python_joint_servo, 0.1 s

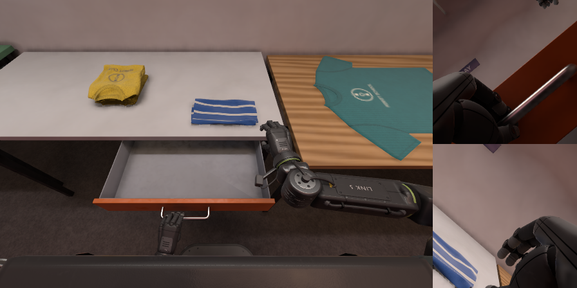R joints 45 61 -85 142 -32 -74 92, 452 -149 933, 70 8 -71, 71 8 70, 32, tips 13 17 104, 18 62 105, 4 62 105, -11 62 102, -24 63 92. L joints -21 42 -64 107 -112 -69 123, 261 120 736, 83 -13 -54, -53 9 -84, 0, tips 14 -34 103, 18 -42 103, 5 -36 102, -10 -38 100, -23 -42 92. Torso joints 690. Base. Head 0 54. Camera 126 0 1350, 58 0 -81, 0 -100 0
right.servo_j([0.790, 1.072, -1.478, 2.484, -0.567, -1.296, 1.606])
right.gripper.move(0.032)
right.move_thumb(0.013, 0.017, 0.104)
right.move_index(0.018, 0.062, 0.105)
right.move_middle(0.004, 0.062, 0.105)
right.move_ring(-0.011, 0.062, 0.102)
right.move_little(-0.024, 0.063, 0.092)
left.servo_j([-0.373, 0.729, -1.111, 1.866, -1.947, -1.205, 2.150])
left.gripper.move(0.000)
left.move_thumb(0.014, -0.034, 0.103)
left.move_index(0.018, -0.042, 0.103)
left.move_middle(0.005, -0.036, 0.102)
left.move_ring(-0.010, -0.038, 0.100)
left.move_little(-0.023, -0.042, 0.092)
torso.move(0.690)
base.move(0.000, 0.000, 0.000)
head.move(0.002, 0.950)

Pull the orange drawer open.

right.servo_j([0.787, 1.071, -1.480, 2.482, -0.572, -1.296, 1.608])
right.move_middle(0.004, 0.062, 0.106)
right.move_ring(-0.010, 0.062, 0.102)
left.servo_j([-0.418, 0.730, -1.097, 1.877, -1.977, -1.214, 2.155])
left.move_thumb(0.018, -0.065, 0.084)
left.move_index(0.016, -0.029, 0.097)
left.move_middle(0.004, -0.032, 0.100)
left.move_little(-0.023, -0.039, 0.091)
torso.move(0.691)
